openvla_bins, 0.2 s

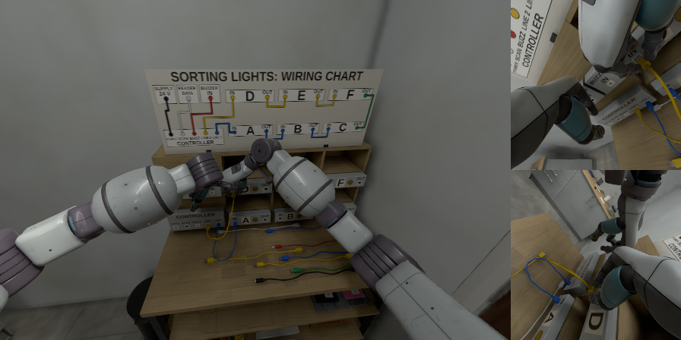R -92 93 774, -8 62 78, -99 6 -15, 1, tips 22 43 153, 25 73 156, 9 56 78. L -236 124 714, -38 81 44, 27 55 -79, 14, tips 22 -34 153, 23 -82 155, 9 -54 92. Base. Head 0 29. Camera 694, 0 -88 -48

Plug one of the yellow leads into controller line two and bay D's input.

128 127 129 128 128 128 0 128 128 128 128 128 128 128 128 128 128 128 128 128 128 128 29 128 128 128 128 128 128 128 128 128 128 128 128 128 128
